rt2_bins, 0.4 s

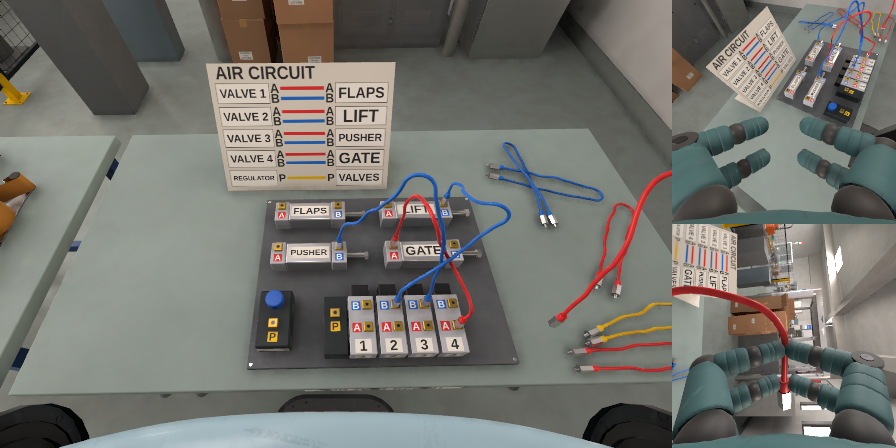R 377 -438 1374, 84 54 -6, 10 -4 99, 0, tips 19 -7 108, 19 9 108, -19 11 107, -19 -11 108. L 383 378 1242, 45 -60 -67, -86 -50 -13, 26, tips 19 21 109, 19 -21 109, -19 -21 109, -19 21 109. Base. Head 0 57. Camera 127 -5 1480, 54 0 -84, 0 -100 0

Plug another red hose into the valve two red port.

0 127 130 129 128 128 128 255 128 128 128 128 128 128 128 128 128 128 128 128 127 130 128 128 128 128 195 128 128 128 128 128 128 128 128 128 128 128 128 57 176 128 128 128
